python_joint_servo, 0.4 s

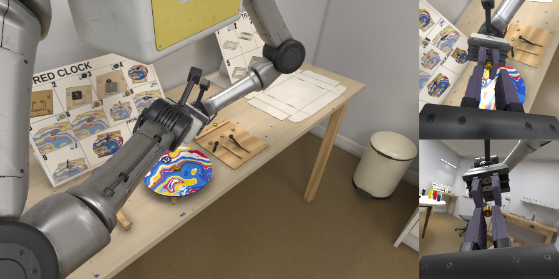R joints -30 28 -47 106 124 -81 26, -16 -22 200, -39 77 50, 89 17 43, 12. L joints -47 42 -71 138 -57 -29 -2, -40 12 235, 40 -77 -50, -88 -17 -43, 22. Torso joints 542. Base. Camera -399 448 624, 43 -65 -63, -83 -56 1
right.servo_j([-0.521, 0.484, -0.812, 1.845, 2.161, -1.408, 0.445])
right.gripper.move(0.012)
left.servo_j([-0.827, 0.730, -1.235, 2.411, -0.994, -0.503, -0.042])
left.gripper.move(0.022)
torso.move(0.542)
base.move(0.000, 0.000, 0.000)

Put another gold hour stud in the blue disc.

right.servo_j([-0.520, 0.485, -0.812, 1.846, 2.158, -1.406, 0.447])
right.gripper.move(0.000)
left.servo_j([-0.798, 0.723, -1.249, 2.409, -0.958, -0.514, -0.065])
